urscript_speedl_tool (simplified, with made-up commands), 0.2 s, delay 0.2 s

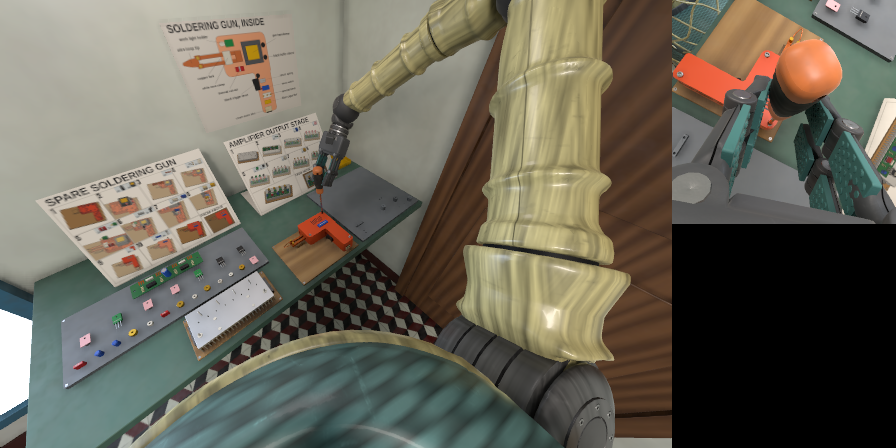R -45 453 635, -34 81 -48, -81 1 58, 32. Base. Head -27 47. Camera 1455, 0 73 68, 100 0 0

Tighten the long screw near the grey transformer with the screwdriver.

speedl(in_tool([-0.002, -0.009, 0.000, -0.23, -0.01, 0.33]), a=5)
rq_move(255)
set_base([0.000, 0.000, 0.00])
set_head([0.00, 0.00])
